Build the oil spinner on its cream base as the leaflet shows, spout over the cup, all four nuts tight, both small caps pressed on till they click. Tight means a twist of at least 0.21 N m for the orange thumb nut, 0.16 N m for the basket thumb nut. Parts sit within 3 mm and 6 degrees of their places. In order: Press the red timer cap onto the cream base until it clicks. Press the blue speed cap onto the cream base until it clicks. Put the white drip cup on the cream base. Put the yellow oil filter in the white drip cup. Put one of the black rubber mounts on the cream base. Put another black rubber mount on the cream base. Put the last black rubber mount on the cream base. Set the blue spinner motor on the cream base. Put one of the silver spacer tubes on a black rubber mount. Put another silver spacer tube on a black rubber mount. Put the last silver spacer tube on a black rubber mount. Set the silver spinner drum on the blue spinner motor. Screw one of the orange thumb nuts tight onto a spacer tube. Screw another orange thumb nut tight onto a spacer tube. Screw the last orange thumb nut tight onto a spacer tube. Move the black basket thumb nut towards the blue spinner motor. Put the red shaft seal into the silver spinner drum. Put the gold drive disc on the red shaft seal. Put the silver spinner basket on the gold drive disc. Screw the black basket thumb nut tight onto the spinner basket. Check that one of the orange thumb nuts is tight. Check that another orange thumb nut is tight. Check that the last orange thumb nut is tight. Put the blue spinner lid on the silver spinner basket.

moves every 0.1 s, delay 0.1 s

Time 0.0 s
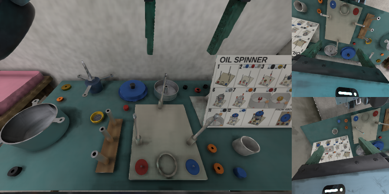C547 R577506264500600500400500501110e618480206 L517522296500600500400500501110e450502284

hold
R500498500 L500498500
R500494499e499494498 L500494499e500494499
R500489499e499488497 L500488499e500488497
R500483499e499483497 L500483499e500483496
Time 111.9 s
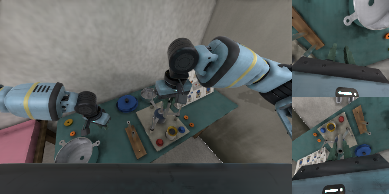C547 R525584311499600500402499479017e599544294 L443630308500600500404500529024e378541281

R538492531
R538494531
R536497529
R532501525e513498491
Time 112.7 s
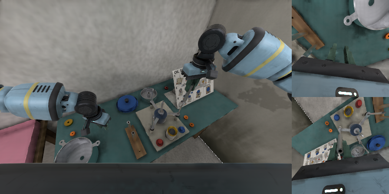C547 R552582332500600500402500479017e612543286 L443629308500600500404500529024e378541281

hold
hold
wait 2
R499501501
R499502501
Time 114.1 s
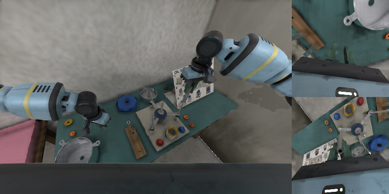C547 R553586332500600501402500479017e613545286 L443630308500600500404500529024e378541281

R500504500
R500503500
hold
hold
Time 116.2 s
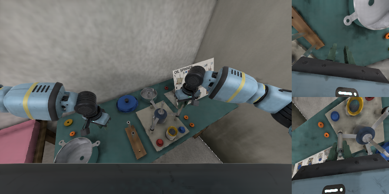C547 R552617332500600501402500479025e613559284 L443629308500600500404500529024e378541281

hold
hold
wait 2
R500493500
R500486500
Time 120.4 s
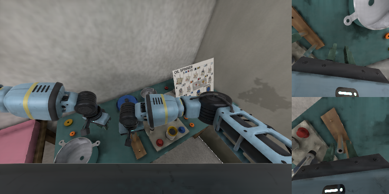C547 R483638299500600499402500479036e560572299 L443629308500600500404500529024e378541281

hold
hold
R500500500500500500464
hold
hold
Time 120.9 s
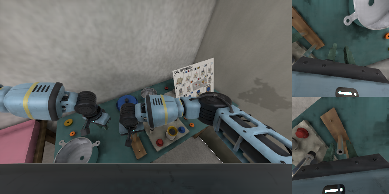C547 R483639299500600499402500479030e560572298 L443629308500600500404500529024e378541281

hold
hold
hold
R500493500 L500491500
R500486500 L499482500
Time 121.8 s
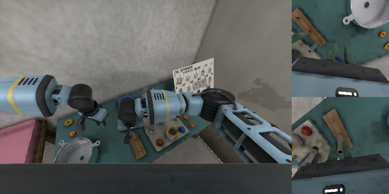C547 R483629300500600500402500479017e560568300 L442618308500600500404500529024e376537278

R506451512e506472506 L501482501
R508453517 L501489501
R510455523 L500494501
R512460527
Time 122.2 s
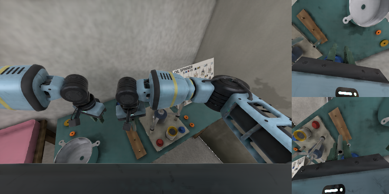C547 R486608305499600500402499479017e563556302 L443609308500600500404500529024e376532277

R514464532501500500500
R516467537
R518472539
R518476541
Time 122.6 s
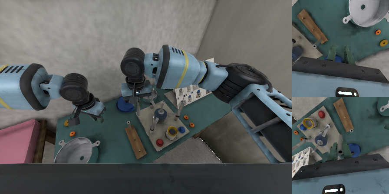C547 R492591318499600500402500479017e567547303 L443609308500600500404500529024e375532277

R519480543e503485499
R520483544e501485499
R521487545
R521491545
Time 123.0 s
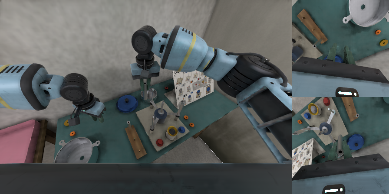C547 R501582337499600500402499479017e569541303 L443609308500600500404500529024e376532277

R520495542
R518500537
R512505525
R506509513
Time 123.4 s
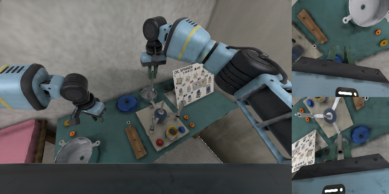C547 R510580355499600499402499479017e565539303 L443609308500600500404500529024e376532277

R501508504
R500505501
hold
hold
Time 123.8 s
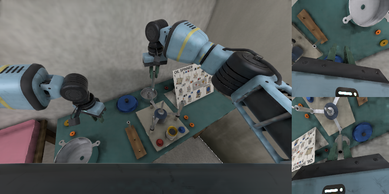C547 R512583359500600500402500479017e564540303 L443609308500600500404500529024e376532277

hold
R500501500
R500503500
R501504500499500500500
R501505500
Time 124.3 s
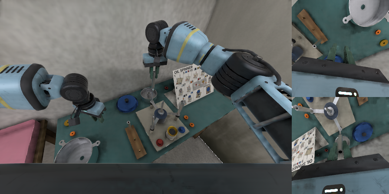C547 R512583359500600500402500479017e564540303 L443609308500600500404500529024e376532277

R500505500
R499505500
R500505500
R500505500
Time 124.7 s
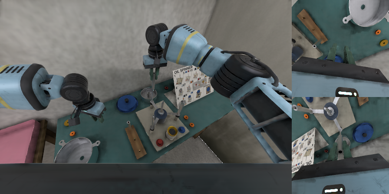C547 R512586359500600499402499479017e564542303 L443609308500600500404500529024e376532277

R500505500
R500505500
R501504500
hold
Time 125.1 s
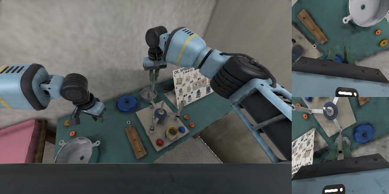C547 R512588359500600499402499479017e564543303 L443609308500600500404500529024e376532277

hold
hold
R500506500
R500514500
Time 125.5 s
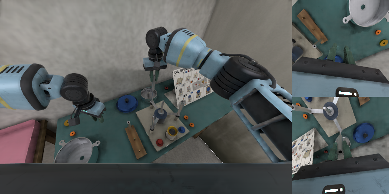C547 R512589359500600499402499479017e564543303 L443609308500600500404500529024e376532277

R500521500e501508500
R500525500e502509500
R500527500
R501528499
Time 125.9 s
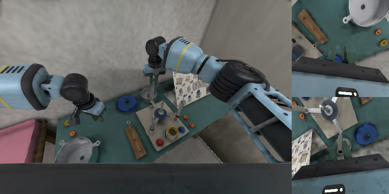C547 R512599359500600499402500479017e565547303 L443609308500600500404500529024e376532277

R501526500
R500527500
R501526500
R501523501
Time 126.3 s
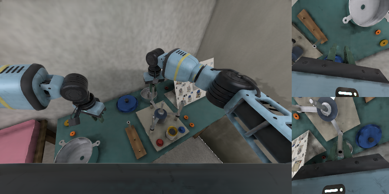C547 R512611359500600499402499479017e565554302 L443609308500600500404500529024e376532277

R501517501
R501511501
R501506501
R500503501500500500514
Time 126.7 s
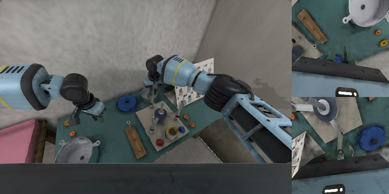C547 R512617359500600499402499479017e564558302 L443609308500600500404500529024e376532277

R500500501500500500512
hold
hold
hold
hold
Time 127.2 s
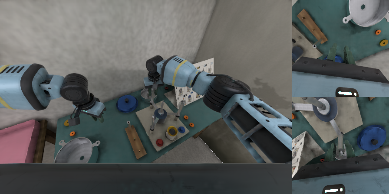C547 R512618359500600499402500479029e564558302 L443609308500600500404500529024e376532277

R500500500
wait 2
R501493500500500499500 L511501502500500500512
R501485500 L524501505500500499500
R500477500 L536503509
R501472500e504483502 L544507511e538499532
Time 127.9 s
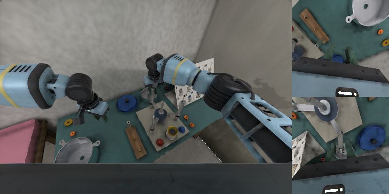C547 R512614359500600500402500479029e564556302 L448610309500600500404500529036e379532281

R509464501e510479502 L547511512500501500500e543501532
R520460502500501500500e517479500 L544513512e542506528
R533464503e526482498 L538518510
R543473504500501500500e533487496 L529522508
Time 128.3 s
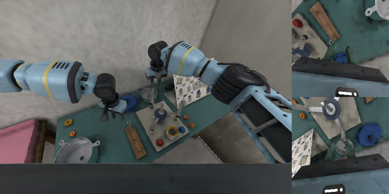C547 R516599359500600500402500479029e568548302 L467614314500600500405500530036e397533294

R550481504500502500500e537491495 L516521505
R553488504 L506516502
R554494505500501500500 L501509500
R555499506500502500500 L500504500
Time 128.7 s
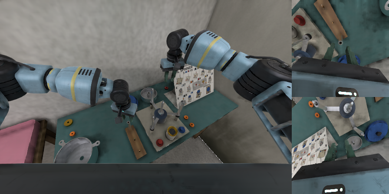C547 R537590361500600500402500481029e584544300 L476622316500600500405500530036e406538298

R555504506
R554506505500501500500e527501489
R553510505500502499500e524501489
R553513505e521504490
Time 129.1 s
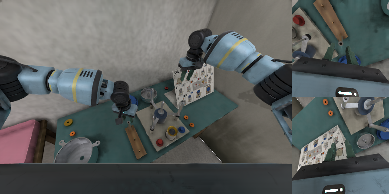C547 R562591363500600500401500483029e597545295 L476623316500600500405500530036e406539299

R551518504500501500500e519508490
R550521505500502500500e515509491
R546528504e511511493 L500500500
R541536503500501500500
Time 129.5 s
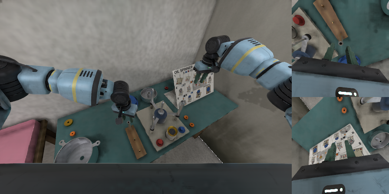C547 R584598365500600500401500486029e606548291 L476623316500600500405500530036e406539299

R535541504500502500500
R529544504
R519544502501501499500
R511539500501501499500
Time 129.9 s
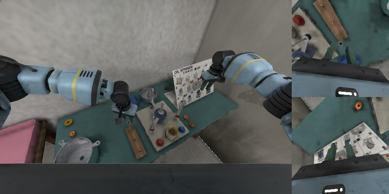C547 R600616366500600499401500488029e606555289 L476623316500600500405500530036e406539299

R505528499
R501517500
R500508500
hold
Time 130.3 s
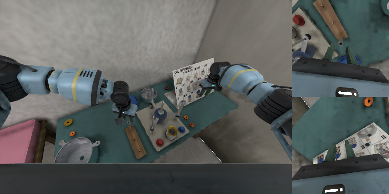C547 R603629366500600500401501489029e604561290 L476623316500600500405500530036e406539299

hold
hold
L499507499
L499514499500501500500
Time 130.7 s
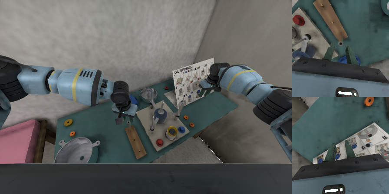C547 R603630366501600500401501489029e604562289 L476624316500600500405500530036e406539299

L499521499
L499524499
L499523498499500501500
L501519499
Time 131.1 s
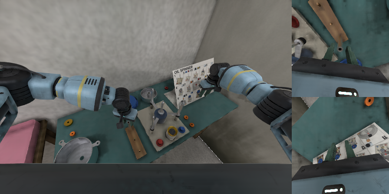C547 R603630366501600500401501489029e604562289 L475633315500600500405500531036e407544299

L501514500
L501508501e503502501
L500504501e502499501
hold
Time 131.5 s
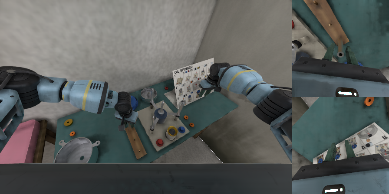C547 R604629366501600500401501489029e605562289 L475638315499600499405500531036e409548300

hold
L500499500501500500464
hold
hold
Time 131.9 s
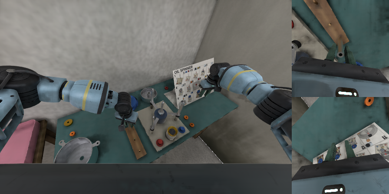C547 R604629366501600500401501489029e605562289 L475638315499600500405500531021e409547300

hold
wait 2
L500494500499500499500
L501487499
L501478500
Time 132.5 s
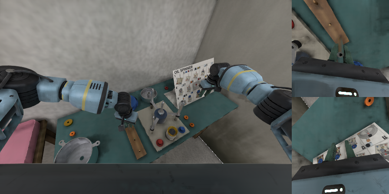C547 R603629366501600500401501489029e605562289 L475637315500600499405500531017e408547300

L501470500
R500500500 L502460501e496476497
L503453501e497472496
L506451500e499472496
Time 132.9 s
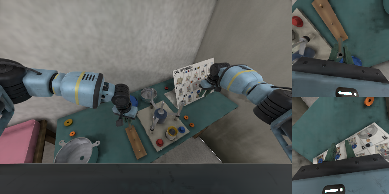C547 R604629366501600500401501489029e605562289 L476624315501600499405501531017e406540299

L509452499e503474497
L514453497e507475498
L518455496
L523458495
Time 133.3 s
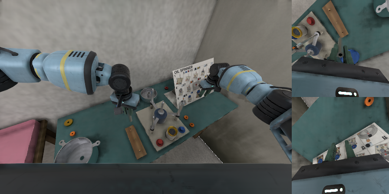C547 R603630366501600500401501489029e604562289 L480603315501600499405501531017e407528297

L529461494
L536465494
L540471494e537482503
L541481494
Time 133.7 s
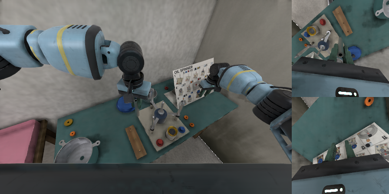C547 R603630366501600500401501489029e604562290 L492586312500600499405501531017e417520298

L538490495
L525500497
L512508499
L504508500
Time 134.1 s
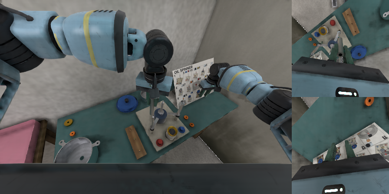C547 R603630366501600500401501489029e604562289 L507580310500600499405500531017e431516299

L501504501
hold
hold
L500500500
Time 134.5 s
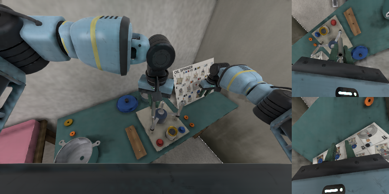C547 R603630366501600500401501489029e604562289 L509583310500600499405501531017e433518300

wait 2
L501501500501500500500
L502503501
L502504501501500501500
L501504501
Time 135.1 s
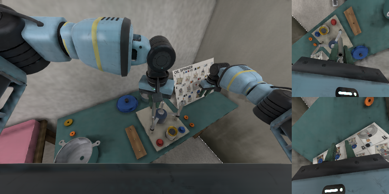C547 R603630366501600500401501489029e604562289 L509584310500600500405500531017e433518300

L500504500
L499504500
L500504500
L500505501
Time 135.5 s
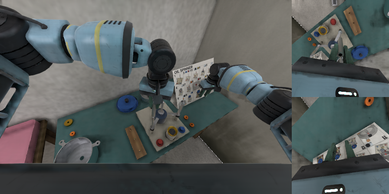C547 R603630366501600500401501489029e604562289 L509585310500600500405500531017e434519300

L501505501
L501505500
hold
L500501500
